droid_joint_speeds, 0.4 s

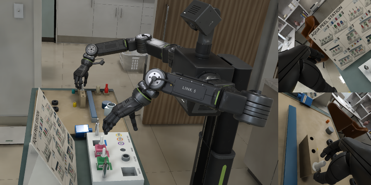R joints 83 77 -97 73 127 -57 -67, 504 -466 97, 0 0 -100, 65 76 0, 36, tips 13 15 105, 20 63 105, 5 64 105, -8 34 55, -18 33 50. L joints -4 104 18 123 86 -64 41, 453 343 290, 0 0 -100, -100 0 0, 81, tips 13 10 103, 18 -89 104, 3 -90 105, -11 -90 102, -24 -88 86. Torso joints 780. Base. Camera 676 1289 836, -25 -89 -39, -97 23 11

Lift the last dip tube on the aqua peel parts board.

[0.00, 0.00, 0.00, 0.00, 0.00, 0.00, 0.00, 0.71, 0.000, 0.015, 0.000, 0.000, -0.016, 0.000, 0.000, -0.013, -0.001, 0.000, 0.000, 0.000, 0.000, 0.000, 0.000, 0.00, 0.00, 0.00, 0.00, 0.00, 0.00, 0.00, 0.00, 0.000, 0.000, 0.000, 0.000, 0.000, 0.000, 0.000, 0.000, 0.000, 0.000, 0.000, 0.000, 0.000, 0.000, 0.000, 0.000, 0.000, 0.000, 0.000]
